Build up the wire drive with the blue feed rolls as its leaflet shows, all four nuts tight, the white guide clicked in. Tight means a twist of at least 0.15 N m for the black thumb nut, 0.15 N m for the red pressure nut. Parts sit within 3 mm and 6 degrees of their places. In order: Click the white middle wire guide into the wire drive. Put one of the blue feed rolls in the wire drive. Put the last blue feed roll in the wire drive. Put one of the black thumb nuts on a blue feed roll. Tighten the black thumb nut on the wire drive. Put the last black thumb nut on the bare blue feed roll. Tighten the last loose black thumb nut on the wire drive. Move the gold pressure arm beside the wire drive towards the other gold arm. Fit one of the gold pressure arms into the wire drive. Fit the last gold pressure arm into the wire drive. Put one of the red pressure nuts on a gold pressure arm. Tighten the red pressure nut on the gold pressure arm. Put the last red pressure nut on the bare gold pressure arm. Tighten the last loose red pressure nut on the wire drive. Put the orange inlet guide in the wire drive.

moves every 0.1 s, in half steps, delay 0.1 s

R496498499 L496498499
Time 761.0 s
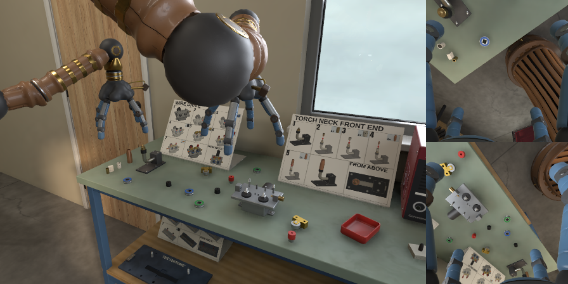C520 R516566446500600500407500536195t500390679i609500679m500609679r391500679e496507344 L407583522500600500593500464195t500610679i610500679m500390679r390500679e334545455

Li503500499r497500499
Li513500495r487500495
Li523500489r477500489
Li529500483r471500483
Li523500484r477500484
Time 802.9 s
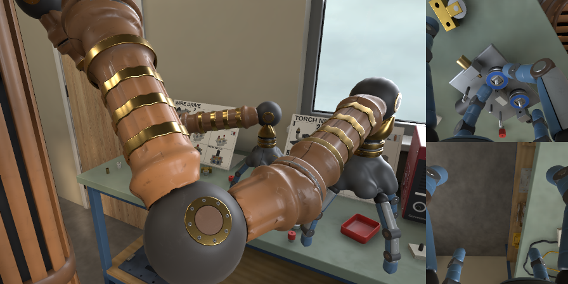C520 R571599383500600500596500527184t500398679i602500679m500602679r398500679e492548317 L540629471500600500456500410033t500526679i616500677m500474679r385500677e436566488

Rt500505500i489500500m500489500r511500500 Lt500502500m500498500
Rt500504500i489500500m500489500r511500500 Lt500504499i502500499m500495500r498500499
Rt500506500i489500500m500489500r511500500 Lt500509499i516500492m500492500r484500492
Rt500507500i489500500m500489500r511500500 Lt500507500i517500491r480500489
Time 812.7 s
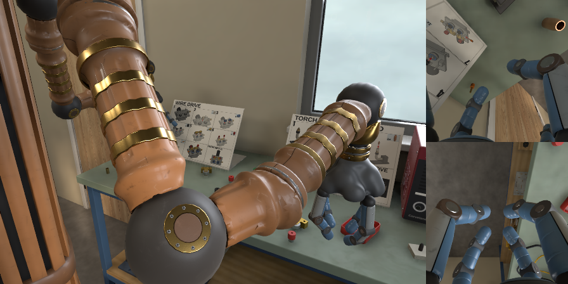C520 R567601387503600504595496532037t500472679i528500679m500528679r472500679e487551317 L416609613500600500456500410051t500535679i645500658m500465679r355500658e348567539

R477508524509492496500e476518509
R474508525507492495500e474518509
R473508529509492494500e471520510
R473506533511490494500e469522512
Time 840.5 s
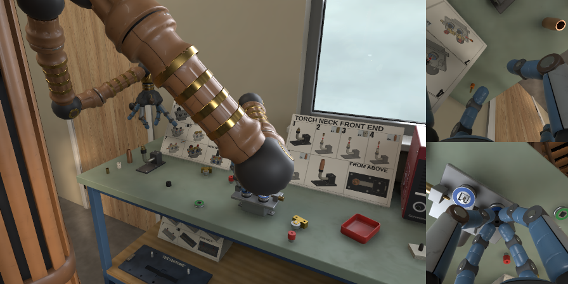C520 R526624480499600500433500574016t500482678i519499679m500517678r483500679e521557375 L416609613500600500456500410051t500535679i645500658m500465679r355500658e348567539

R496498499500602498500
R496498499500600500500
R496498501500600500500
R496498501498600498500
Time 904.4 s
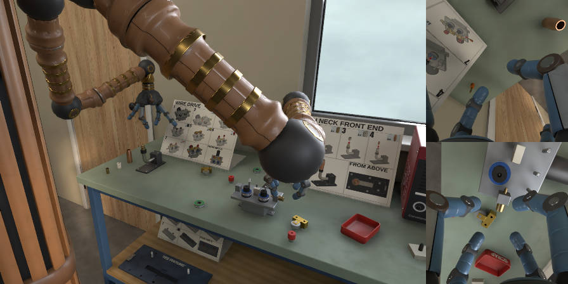C520 R560622465496600499589504546074t500453679i547500678m500547679r454500678e530546366 L416609613500600500456500410051t500535679i645500658m500465679r355500658e348567539

R539558459496520501500e490512500
R518554463e488512498
R504546470498500500500
R499532477
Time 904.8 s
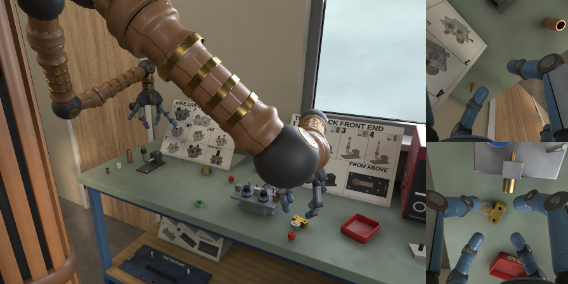C520 R568634457494600497594507534076t500452679i548500678m500548679r453500678e528548366 L416609613500600500456500410051t500535679i645500658m500465679r355500658e348567539

R497520483
R498510489
R499502496500498500500
hold
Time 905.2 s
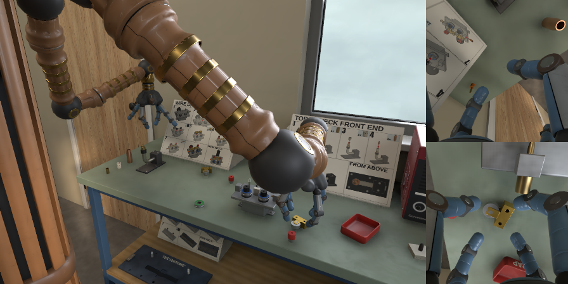C520 R568638455494600496594507534076t500452679i548500678m500548679r453500678e526550364 L416609613500600500456500410051t500535679i645500658m500465679r355500658e348566539

hold
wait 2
R496502497
R496506497500502500500
R495510497
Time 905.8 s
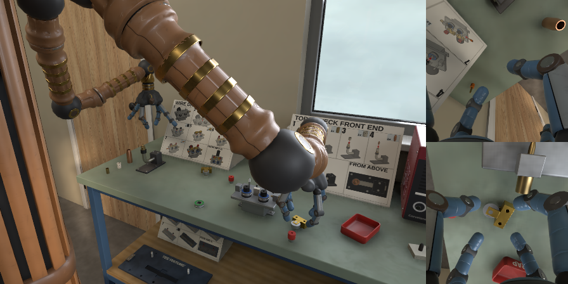C520 R567638455494600496593507535076t500452679i548500678m500548679r453500678e526550365 L416609613500600500456500410051t500535679i645500658m500465679r355500658e348566539

R495510497
R495510497
R496508497500502500500
R496508497
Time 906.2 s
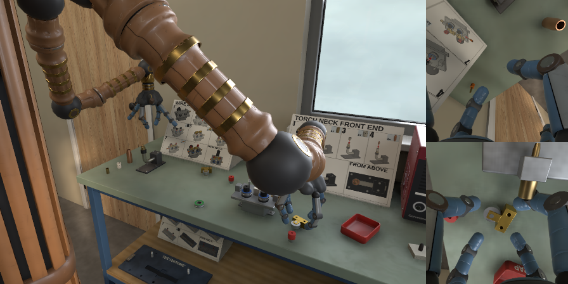C520 R567641454494600496594507534076t500452679i548500678m500548679r453500678e525551365 L416609613500600500456500410051t500535679i645500658m500465679r355500658e348566539

R496508497
R496510497
R498510498
R498510498
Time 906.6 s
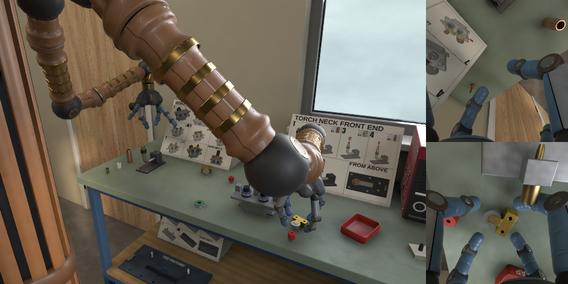C520 R566643454494600496594507534076t500452679i548500678m500548679r453500678e524552365 L416609613500600500456500410051t500535679i645500658m500465679r355500658e348566539

R498510498
R498506498
hold
hold
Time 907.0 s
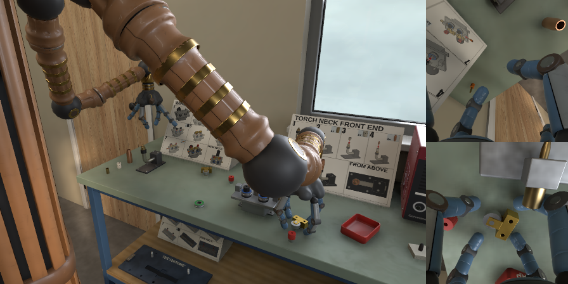C520 R566645454494600496594507534076t500452679i548500678m500547678r453500678e523553366 L416609613500600500456500410051t500535679i645500658m500465679r355500658e348566539

Rt500504500i497500500m500497500r503500500
Rt500505500i496500500m500496500r504500500
Rt500505500
Rt500505500i496500500m500496500r504500500
Rt500505500i496500500m500496500r504500500
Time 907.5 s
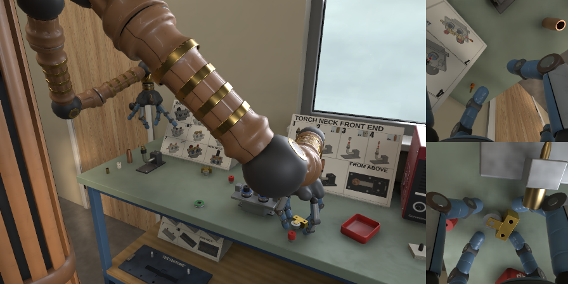C520 R566645454494600496594507534067t500457679i544500678m500544678r456500678e523553365 L416609613500600500456500410051t500535679i645500658m500465679r355500658e348566539

Rt500505500
Rt500505500i496500500m500496500r504500500
Rt500505500i496500500r504500500
Rt500505500m500496500
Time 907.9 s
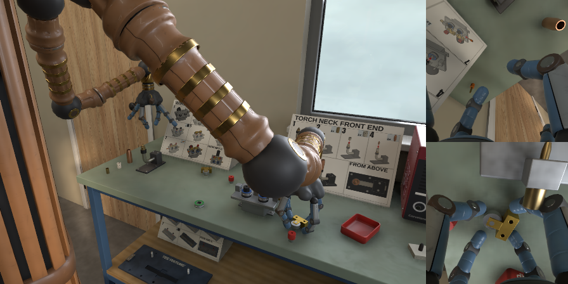C520 R566645454494600496594507534056t500464679i540500678m500540678r461500678e523553366 L416609613500600500456500410051t500535679i645500658m500465679r355500658e348566539

Rt500505500i496500500r504500500
Rt500505500i496500500m500496500r504500500
Rt500499500m500501500
Ri499500500r504500500
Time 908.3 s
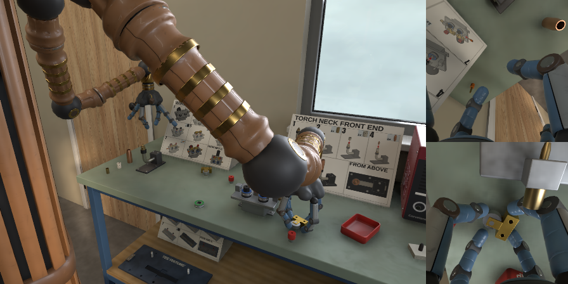C520 R566645454494600496594507534050t500468679i536500679m500538679r465500678e523553366 L416609613500600500456500410051t500535679i645500658m500465679r355500658e348566539

Rt500499499i501500500r504500500
Rr504500500
Rr504500500
Rt500499500r504500500
Rr504500500
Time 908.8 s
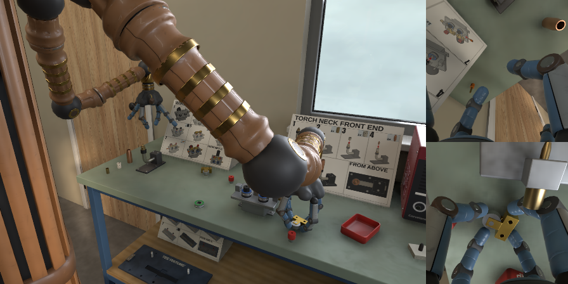C520 R566645454494600496594507534052t500467678i536500679m500539678r470500678e523553366 L416609613500600500456500410051t500535679i645500658m500465679r355500658e348566539

Rr504500500
Rr504500500
Rr504500500
Rr505500500
